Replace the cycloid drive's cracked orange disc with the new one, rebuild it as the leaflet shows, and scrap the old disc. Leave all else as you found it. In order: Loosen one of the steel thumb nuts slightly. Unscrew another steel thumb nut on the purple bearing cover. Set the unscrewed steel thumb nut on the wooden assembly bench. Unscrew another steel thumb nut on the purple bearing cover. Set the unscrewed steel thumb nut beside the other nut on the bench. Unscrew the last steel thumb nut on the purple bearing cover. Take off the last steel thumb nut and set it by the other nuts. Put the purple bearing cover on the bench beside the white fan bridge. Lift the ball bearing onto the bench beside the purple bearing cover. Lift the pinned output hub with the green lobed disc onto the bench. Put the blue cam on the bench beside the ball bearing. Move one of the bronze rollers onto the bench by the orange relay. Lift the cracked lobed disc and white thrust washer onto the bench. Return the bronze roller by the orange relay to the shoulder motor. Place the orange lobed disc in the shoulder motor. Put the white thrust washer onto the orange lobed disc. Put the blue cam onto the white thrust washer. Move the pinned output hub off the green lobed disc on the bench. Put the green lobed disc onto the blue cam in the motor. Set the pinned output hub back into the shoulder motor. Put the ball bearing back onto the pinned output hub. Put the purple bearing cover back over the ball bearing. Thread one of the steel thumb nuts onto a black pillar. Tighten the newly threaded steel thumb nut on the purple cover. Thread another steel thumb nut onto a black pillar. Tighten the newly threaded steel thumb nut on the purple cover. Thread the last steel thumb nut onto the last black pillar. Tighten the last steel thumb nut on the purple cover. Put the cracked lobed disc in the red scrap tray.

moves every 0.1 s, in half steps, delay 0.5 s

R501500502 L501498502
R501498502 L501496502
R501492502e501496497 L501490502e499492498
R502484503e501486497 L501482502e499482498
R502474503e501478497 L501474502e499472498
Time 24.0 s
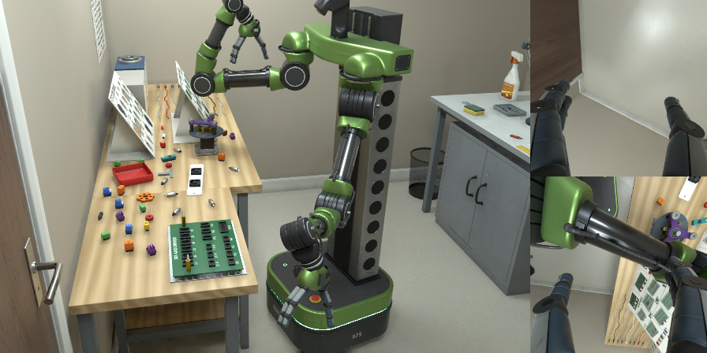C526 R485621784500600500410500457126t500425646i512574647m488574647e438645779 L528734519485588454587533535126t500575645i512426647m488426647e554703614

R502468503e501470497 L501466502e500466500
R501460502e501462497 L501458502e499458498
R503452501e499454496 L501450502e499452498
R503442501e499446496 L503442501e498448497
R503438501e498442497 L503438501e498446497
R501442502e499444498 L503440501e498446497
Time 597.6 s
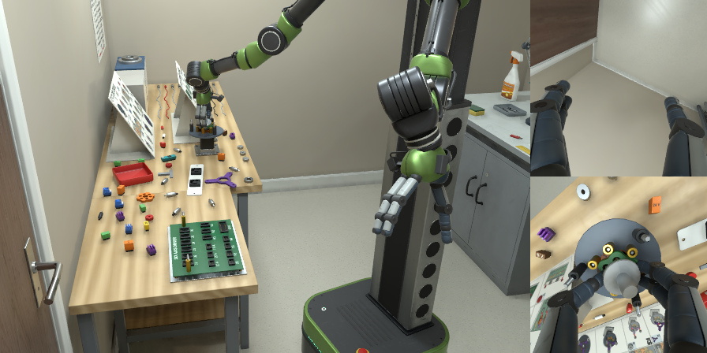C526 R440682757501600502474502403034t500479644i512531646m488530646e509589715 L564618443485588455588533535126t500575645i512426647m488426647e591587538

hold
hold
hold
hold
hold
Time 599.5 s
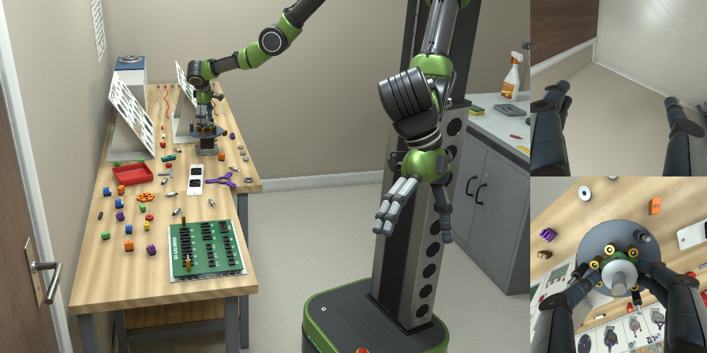C526 R440681757501600501474502403048t500467645i512532647m488532647e510589715 L564618443485588455588533535126t500575645i512426647m488426647e591587538

Rt500501499
Rt500496501
Rt500493502m500499500
R502504499t500492503
R501504497t500496502
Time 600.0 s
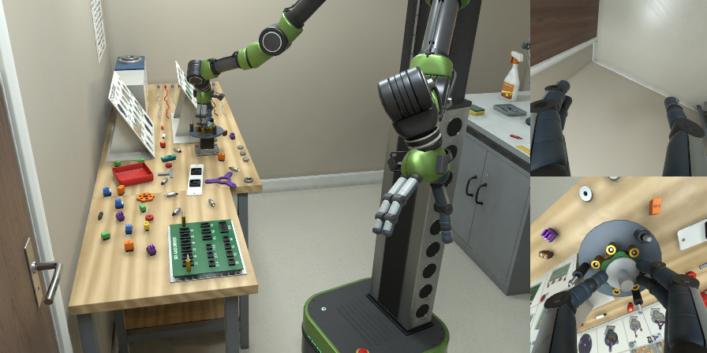C526 R440681757501600502474502403037t500477644i512532647m488531646e510589715 L564618443485588455588533535126t500575645i512426647m488426647e591587538

Rt500499501
R499502498
Rt500502500
hold
hold
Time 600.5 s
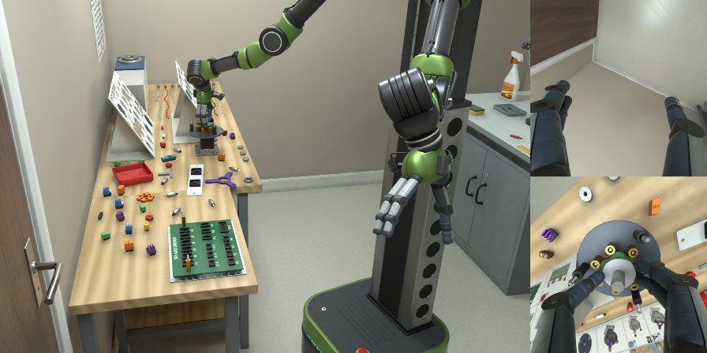C526 R440681757501600502474502403043t500471645i512531646m488530646e510589715 L564618443485588455588533535126t500575645i512426647m488426647e591587538

hold
hold
Rt500501500
hold
hold
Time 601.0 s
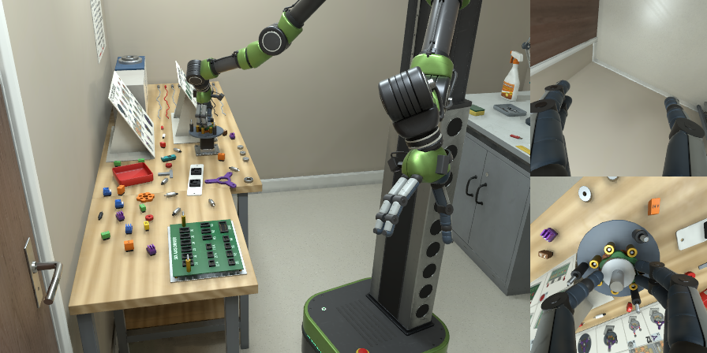C526 R440681757501600502474502403043t500470646i512531646m488530646e510589715 L564618443485588455588533535126t500575645i512426647m488426647e591587538

hold
hold
hold
hold
hold
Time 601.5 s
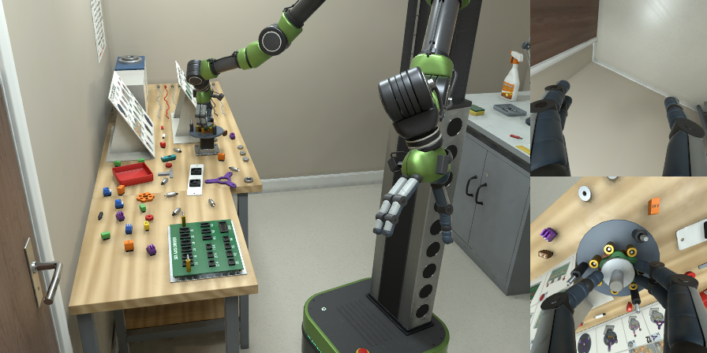C526 R440681756501600502474502403044t500470645i512530646m488530646e510589715 L564618443485588455588533535126t500575645i512426647m488426647e591587538

hold
hold
hold
hold
hold
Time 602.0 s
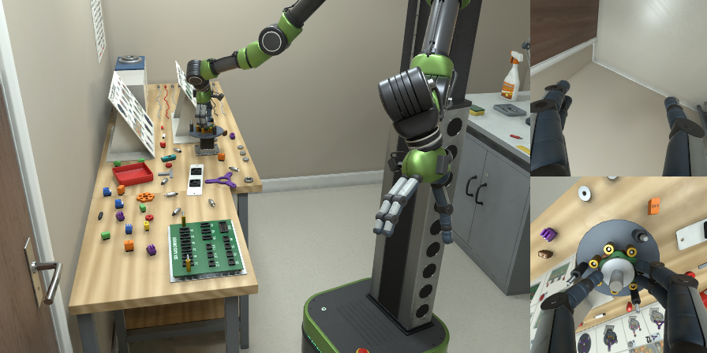C526 R440681756501600502474502403044t500470645i512530646m488530646e510589715 L564618443485588455588533535126t500575645i512426647m488426647e591587538

hold
hold
hold
hold
hold
hold
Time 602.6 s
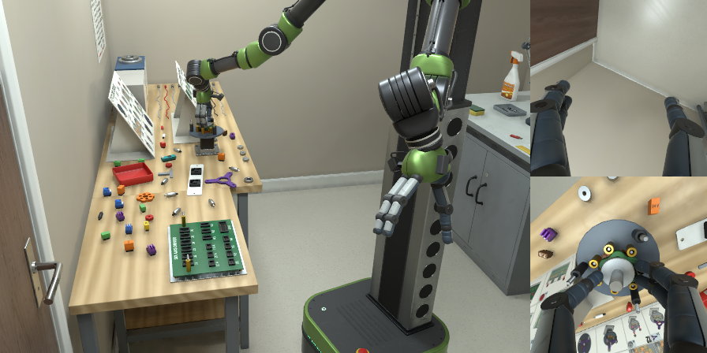C526 R440681756501600502474502403044t500470645i512530646m488530646e510589715 L564618443485588455588533535126t500575645i512426647m488426647e591587538

hold
hold
hold
hold
hold
hold
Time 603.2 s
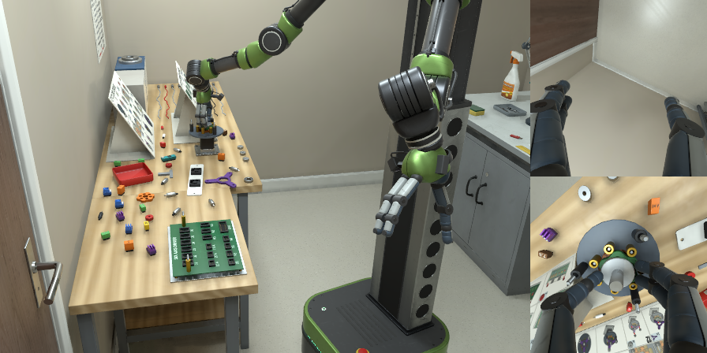C526 R440681756501600502474502403044t500470645i512530646m488530646e510589715 L564618443485588455588533535126t500575645i512426647m488426647e591587538

hold
hold
hold
hold
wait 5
R502500499t500495500i500504500m500504500
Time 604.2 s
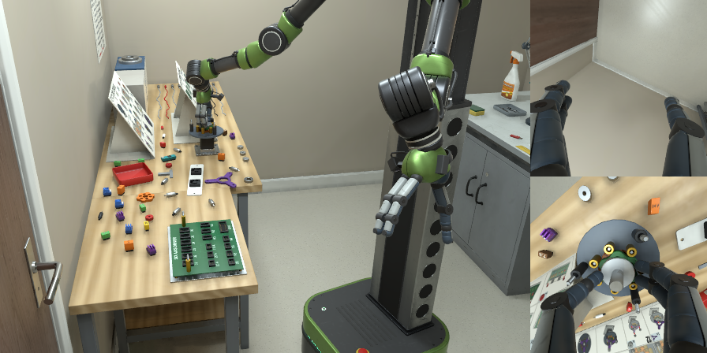C526 R440681756501600502474502403044t500470645i512530646m488530646e510589715 L564618443485588455588533535126t500575645i512426647m488426647e591587538

Rt500488500i500511500m500511500
R502498499i500510500
Rm500508500
hold
R504498502
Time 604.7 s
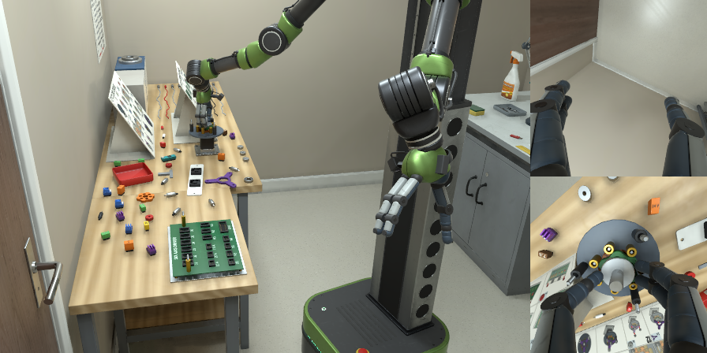C526 R440681756501600502474502403044t500470645i512530646m488530646e510589715 L564618443485588455588533535126t500575645i512426647m488426647e591587538

R504500502
R503502501
R503504501
R503506501
R501508502
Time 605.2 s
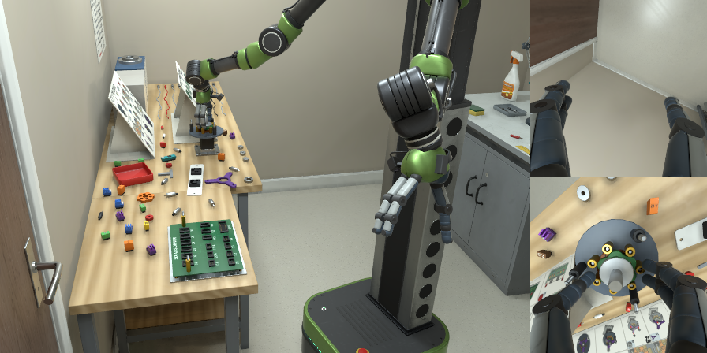C526 R440681756501600502474502403065t500458645i512540646m488541646e510589715 L564617443485588454588533535126t500575645i512426647m488426647e591587538

R500508500
R502506499
R502506499
R503506501
hold
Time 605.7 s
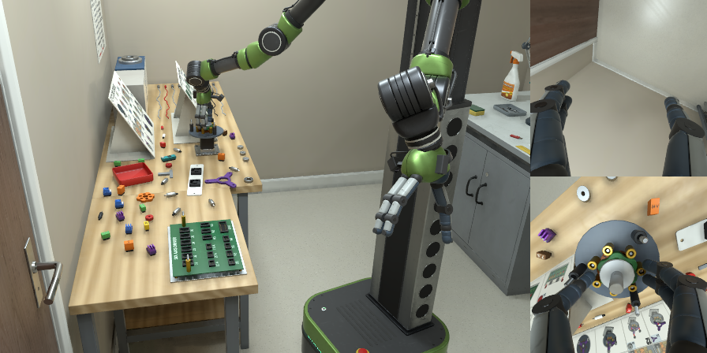C526 R440682756501600502474502403066t500458645i512541646m488541646e510589715 L564618443485588455588533535126t500575645i512426647m488426647e591587538

hold
hold
hold
hold
hold
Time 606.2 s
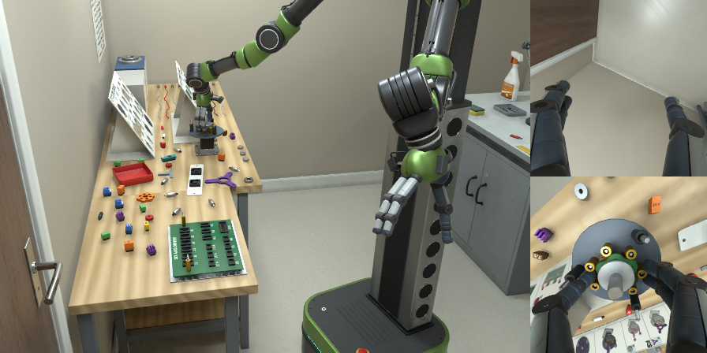C526 R440684756501600502474502403066t500458645i512541646m488541646e507587715 L564618443485588455588533535126t500575645i512426647m488426647e591587538

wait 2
Rt500505500i500495500m500495500
hold
Rt500505500i500495500m500495500
Rt500505500i500501500m500501500
Rt500505500
Rt500505500
Rt500505500
Rt500505500
Rt500505500
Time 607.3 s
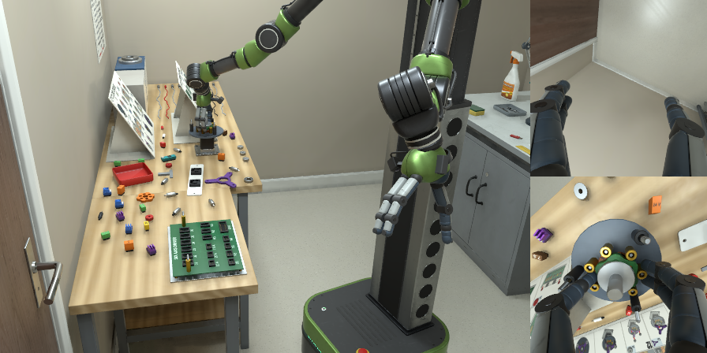C526 R440684756501600502474502403059t500462645i512538647m488539646e507587715 L564618443485588455588533535126t500575645i512426647m488426647e591587538

R502500499t500506499
Rt500506499i500499500
Rt500502499m500498500
Rt500505499i500496500m500496500
Rt500509498i500492500m500492500
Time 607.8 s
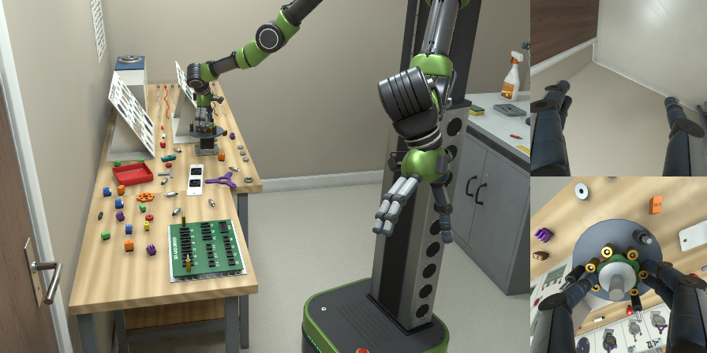C526 R440684756501600502474502403058t500466646i512541647m488541646e507587716 L564617443485588455588533535126t500575645i512426647m488426647e591587538

Rt500511498i500492500m500492500
Rt500512497i500491499m500492499
Rt500512498i500492499m500492499
Rt500512498i500492499m500492499
hold
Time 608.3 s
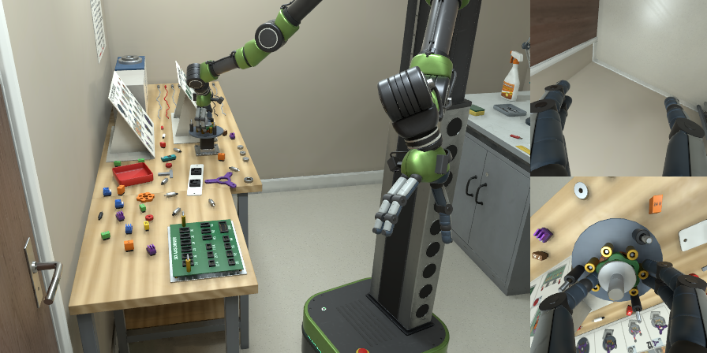C526 R440684756501600502474502403055t500468645i512540647m488539646e507586716 L564618443485588455588533535126t500575645i512426647m488426647e591587538

R502502496498498501500m500492499
Rt500513497
R503504498t500513497i500492499m500493499
hold
Rm500491499
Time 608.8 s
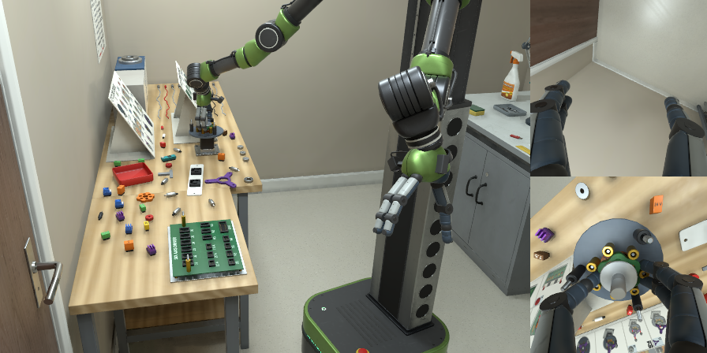C526 R440684757501600502474502403050t500469645i512536647m488536646e507586716 L564617443485588455588533535126t500575645i512426647m488426647e591587538

hold
hold
hold
hold
hold
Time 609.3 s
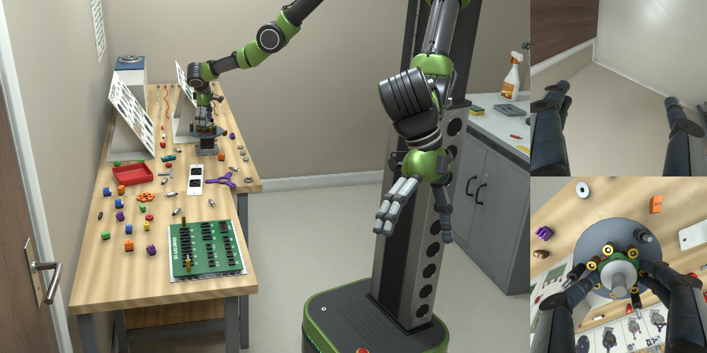C526 R439683757500600502475502403052t500467646i512536647m488536646e508587716 L564618443485588455588533535126t500575645i512426647m488426647e591587538

hold
hold
R504504495t500515497i500492499m500491499
R504502495t500506499i500497499m500496500
R504500495t500495500i500502500m500502500
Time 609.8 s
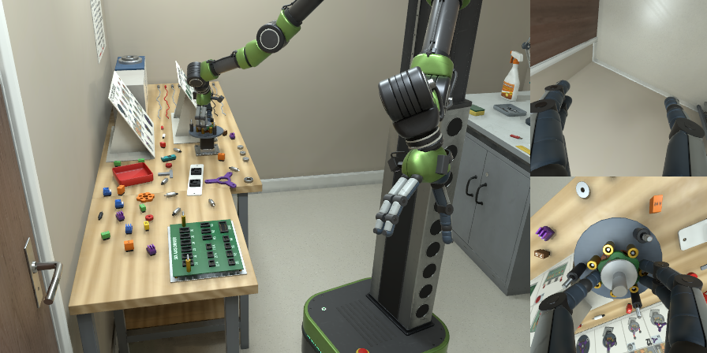C526 R439683757500600502475502403052t500467645i512536647m488536646e508587716 L564618443485588455588533535126t500575645i512426647m488426647e590587538

R505500497t500491500i500505500m500505500
Rt500491500i500506500
Rt500495500i500504500
R504496502
R502494503
R501488502
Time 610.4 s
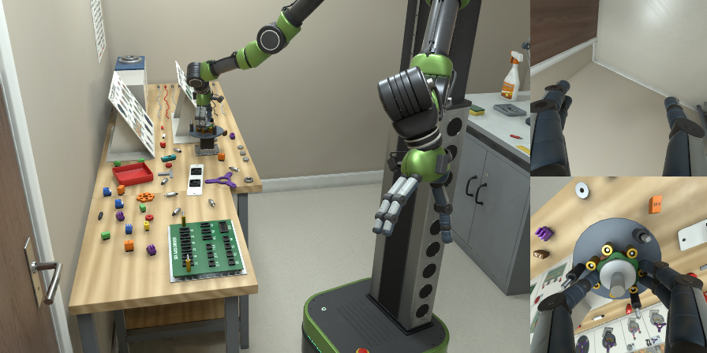C526 R439683756500600502475502403054t500465645i512536646m488536646e508588715 L564617443485588454588533535126t500575645i512426647m488426647e591587538

R500484500
R502478499
R503474498
R504472499
R504470499
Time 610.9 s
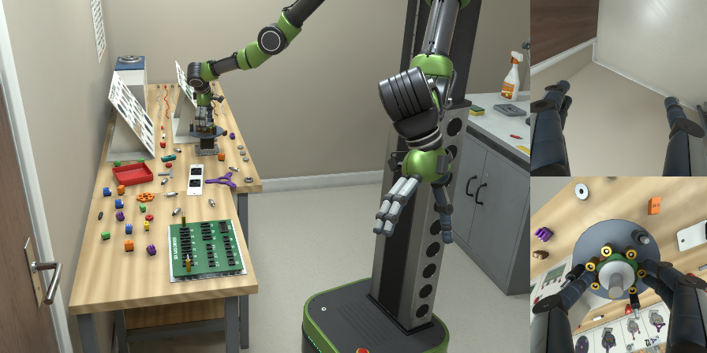C526 R440683756500600501475501403066t500458646i512541647m488541646e509588715 L564617443485588454588533535126t500575645i512426647m488426647e591587538

R504470502
R506474501500496500500
R502480503500488500500
R501486502500478500500
R501490502498472501500
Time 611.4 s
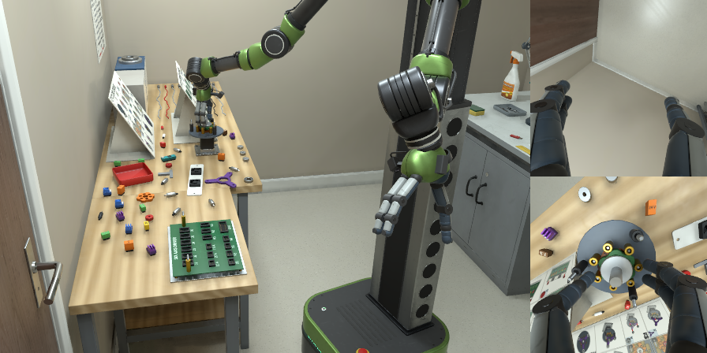C526 R440678756500600501475501403066t500458646i512541647m488541646e512591714 L564618443485588455588533535126t500575645i512426647m488426647e591587538

R502492503498470501500
R503492505498472501500
R502492506500474500500
R501492504500476500500
R501494502500480500500
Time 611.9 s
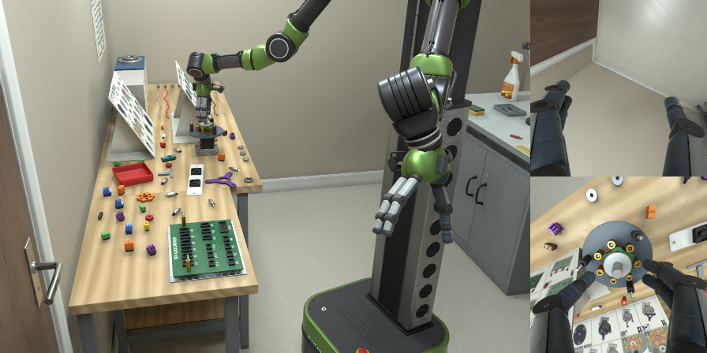C526 R440673756500600501484501401066t500458646i512541647m488541646e516594713 L564618443485588455588533535126t500575645i512426647m488426647e591587538

R501496502498486501500
R501496502498492501500
R502498503500496500500
R503498501500498500500
hold
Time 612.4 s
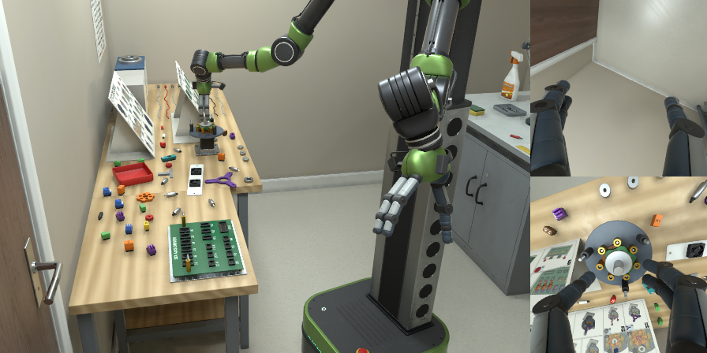C526 R440672757500600501505501400066t500458646i512541647m488541646e521597712 L564618443485588455588533535126t500575645i512426647m488426647e591587538

hold
hold
hold
Rt500495501i500505501m500505501
Rt500484503i500516503m500516503
Rt500475502i500522502m500525502
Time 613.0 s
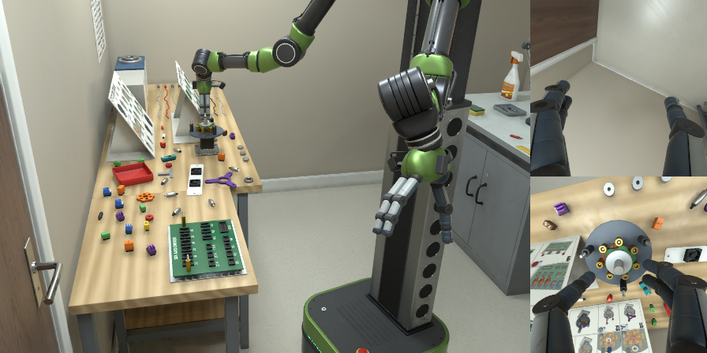C526 R440671757500600500510500401066t500458646i512541647m488541646e522598712 L564618443485588455588533535126t500575645i512426647m488426647e591587538

Rt500477500i500523500m500523500
Rt500482497i500519497m500518497
Rm500510498
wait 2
Rt500504500i500496500m500496500
Rt500512500i500488500m500488500
